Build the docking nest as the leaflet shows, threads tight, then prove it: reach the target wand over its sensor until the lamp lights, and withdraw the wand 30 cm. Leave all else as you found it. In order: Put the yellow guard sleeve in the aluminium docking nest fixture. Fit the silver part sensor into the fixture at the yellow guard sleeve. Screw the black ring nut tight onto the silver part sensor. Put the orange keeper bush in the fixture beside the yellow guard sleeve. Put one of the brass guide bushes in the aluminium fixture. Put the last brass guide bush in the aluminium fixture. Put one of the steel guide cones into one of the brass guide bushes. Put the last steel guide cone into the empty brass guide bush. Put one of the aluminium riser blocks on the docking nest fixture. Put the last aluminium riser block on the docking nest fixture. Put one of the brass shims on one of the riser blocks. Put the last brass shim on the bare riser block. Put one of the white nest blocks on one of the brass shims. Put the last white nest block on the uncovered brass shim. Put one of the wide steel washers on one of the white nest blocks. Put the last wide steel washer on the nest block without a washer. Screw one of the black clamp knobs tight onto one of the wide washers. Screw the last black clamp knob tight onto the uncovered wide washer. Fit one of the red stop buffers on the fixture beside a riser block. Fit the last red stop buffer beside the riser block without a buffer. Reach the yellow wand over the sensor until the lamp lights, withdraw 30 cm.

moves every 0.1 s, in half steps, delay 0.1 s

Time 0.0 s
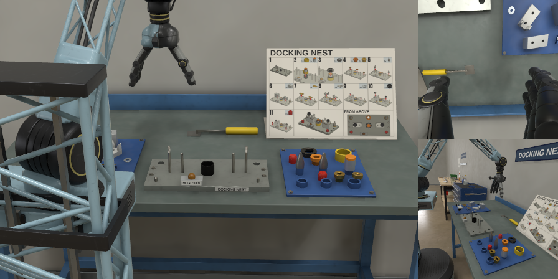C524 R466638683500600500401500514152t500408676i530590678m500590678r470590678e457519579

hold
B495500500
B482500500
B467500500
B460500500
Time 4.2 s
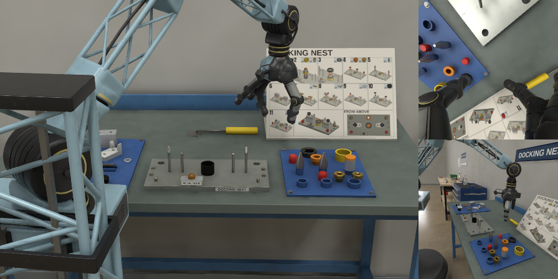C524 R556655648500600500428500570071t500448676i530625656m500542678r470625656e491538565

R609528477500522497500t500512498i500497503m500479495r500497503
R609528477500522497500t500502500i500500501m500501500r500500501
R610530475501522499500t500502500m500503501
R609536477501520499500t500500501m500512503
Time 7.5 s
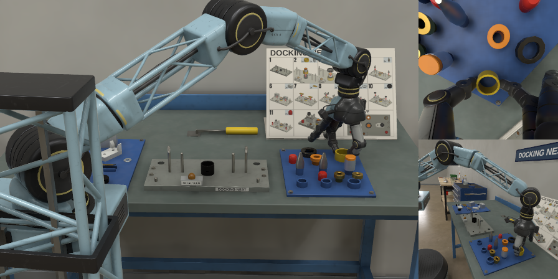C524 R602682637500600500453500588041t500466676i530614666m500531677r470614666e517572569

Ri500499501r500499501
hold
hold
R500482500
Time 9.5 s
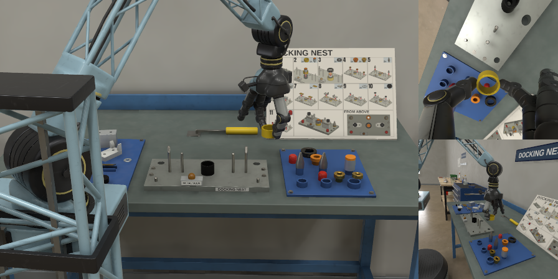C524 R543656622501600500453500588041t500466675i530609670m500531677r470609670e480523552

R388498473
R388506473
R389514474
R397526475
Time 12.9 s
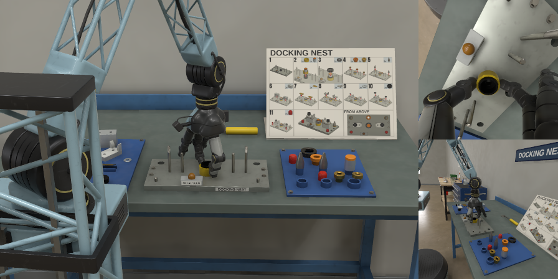C524 R502680612500600500453500588041t500466675i530609670m500531677r470609670e467518554

Rt500510498i500499500m500484496r500499500
Rt500503499i500499500m500495499r500499500
Rt500499500i500501500m500501500r500501500
Ri500500501r500500501
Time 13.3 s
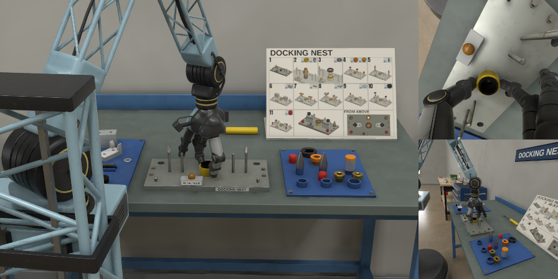C524 R502680612500600500453500588042t500466675i530607670m500532678r470607670e467517554

Rt500499500i500498502r500498502
Rt500499500i500500501m500501500r500500501
Rt500497500m500502500
Rt500493500i500507495m500507500r500507495
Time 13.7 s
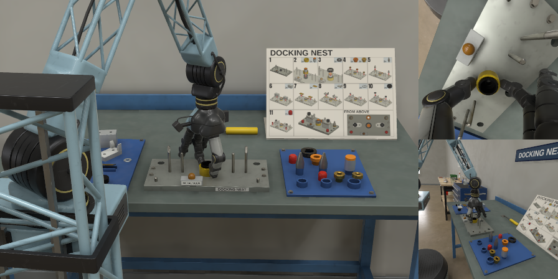C524 R502680612500600500453500588046t500464675i530607671m500533678r470607671e467517554

Ri500511492m500506500r500511492
Rt500496500i500509494r500509494
R500498500i500513490r500513490
R500482500i500509493r500509493
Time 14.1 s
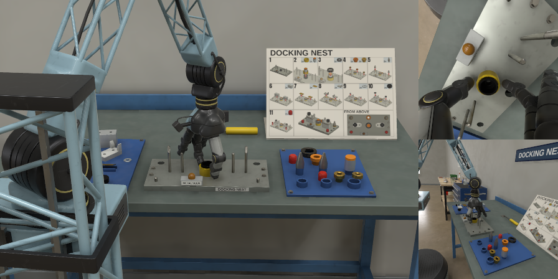C524 R502680612500600500453500588057t500459675i530614666m500539678r470614666e467518554

R500460500t500501500i500509492m500499500r500509492
R508434500t500504500m500496500
R524420500500498500500
R558422501499494501500t500504500m500495500
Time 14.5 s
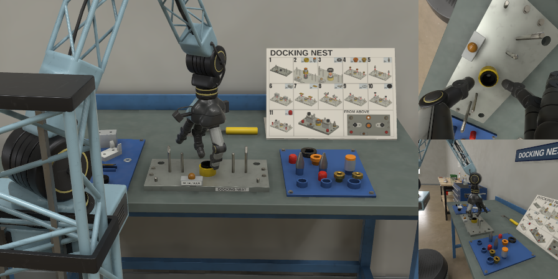C524 R502671612501600500453500588054t500460675i530621660m500538678r470621660e464514549

R587436502499490501500t500504500m500496500
R608460502499488501500t500501500m500500501
R616476502500486500500t500504500i500503497m500495499r500503497
R618490500500486500500t500501500i500504496m500499500r500504496
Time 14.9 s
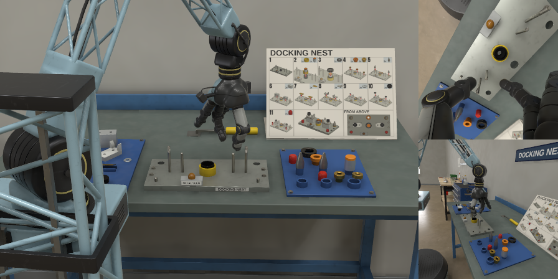C524 R523659612500600500446500584047t500464676i530620661m500534678r470620661e469514544

R619496502500486500500m500497499
R618502500500486500500t500506499i500502498m500491498r500502498
R618506500501486499500t500501500i500505496m500500501r500505496
R618508500500486497500t500503500i500504496m500497500r500504496
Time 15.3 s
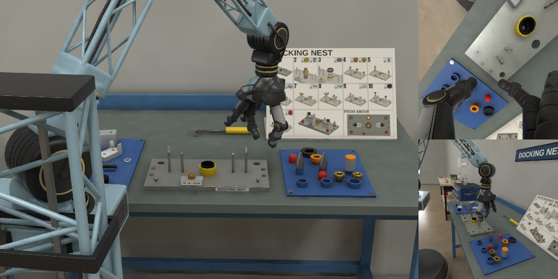C524 R546659612499600500437499578037t500467675i530619662m500528677r470619662e482521546

R618510500500486497500t500499501m500504502
R616514502501486499500i500505496r500505496
R618516500501486499500m500502500
R618518500501486499500i500505496r500505496
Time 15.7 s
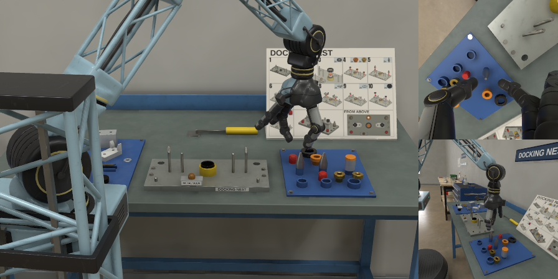C524 R567661612499600500431500572041t500466676i530620661m500531678r470620661e493529547

R616520502501488499500i500504496r500504496
R613520502501488499500i500502498r500502498
R606520501500488497500
R585518501500490497500
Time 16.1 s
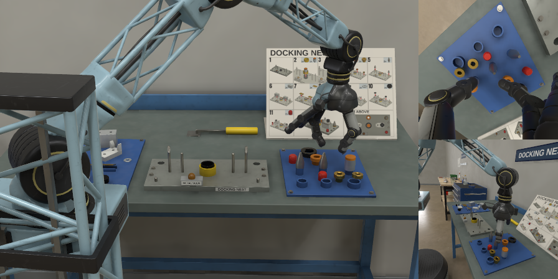C524 R591664613499600500424499565041t500466676i530624657m500531678r470624657e508542549

R561514501500492497500
R533506500
hold
R500498500501500499500
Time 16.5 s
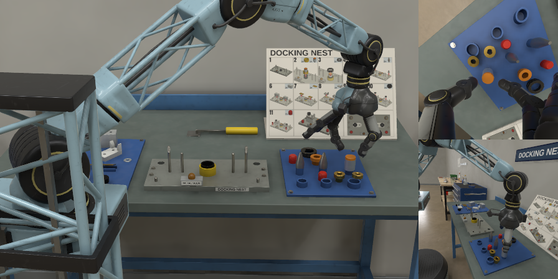C524 R602667613499600499421500562041t500466676i530625657m500531678r470625657e516553551

hold
hold
R499518501
R499536501
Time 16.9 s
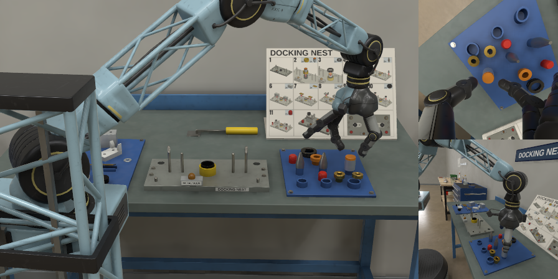C524 R602667613500600500421500562041t500466676i530625657m500531678r470625657e516553550

R499546499
R499538499
R499520499
hold
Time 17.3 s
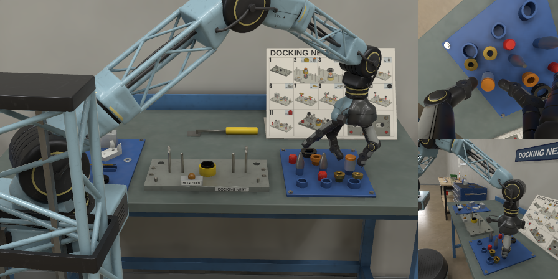C524 R601675613500600500421500562041t500466676i530625657m500531678r470625657e517555551

hold
Rt500502500m500499500
Rt500506500m500495500
Rt500509500m500492500
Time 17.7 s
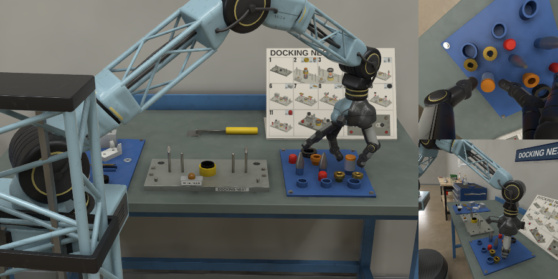C524 R601675613500600500421500562040t500467676i530625657m500531678r470625657e518555551

Rt500511500m500490500
Rt500504499m500496499
Rt500512496i500495504m500483494r500495504
Rt500522490i500493506m500467484r500493506
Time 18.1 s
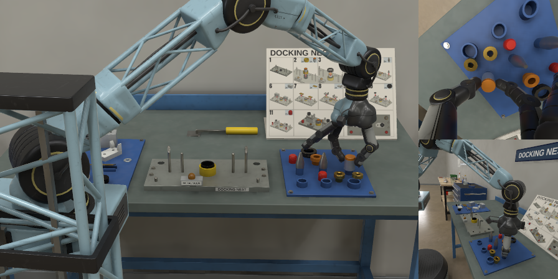C524 R601675612500600500421500562026t500474676i530625657m500524678r470625657e518555551

Rt500529486i500493506m500457477r500493506
Ri500492506r500492506
Rt500529487i500492506m500457477r500492506
Ri500492506r500492506
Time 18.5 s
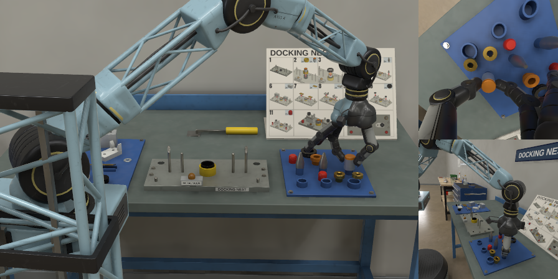C524 R601675613500600500421500562022t500477675i530616664m500522677r470616664e518556551

Ri500492505r500492505
Ri500492505r500492505
Ri500492505r500492505
Ri500492505r500492505
